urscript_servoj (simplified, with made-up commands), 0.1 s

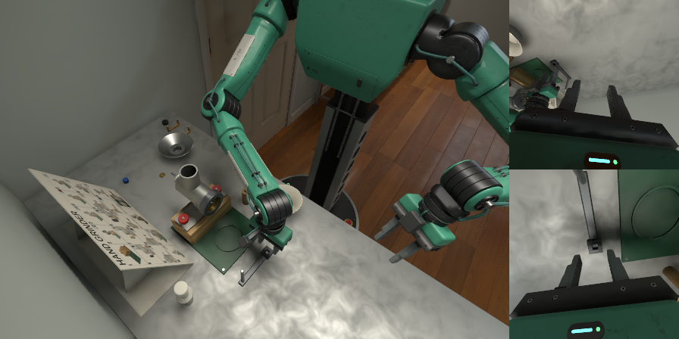R joints 55 0 -76 70 53 -89 65, 572 101 69, 0 0 -100, 1 -100 0, 44. L joints 6 64 -5 130 66 -81 6, 482 356 263, 40 -22 -89, 53 85 2, 46. Torso joints 820. Base. Camera 889 293 864, -50 -39 -77, -64 77 2
right: servoj([0.9611, -0.0003, -1.3255, 1.2171, 0.9175, -1.5613, 1.1358])
right: rq_move(153)
left: servoj([0.1042, 1.1173, -0.0875, 2.2636, 1.1466, -1.4066, 0.1129])
left: rq_move(148)
set_torso([0.820])
set_base([0.000, 0.000, 0.0000])

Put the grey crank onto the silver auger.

right: servoj([0.9559, -0.0010, -1.3271, 1.2123, 0.9114, -1.5508, 1.1326])
set_base([0.000, 0.000, 0.0002])
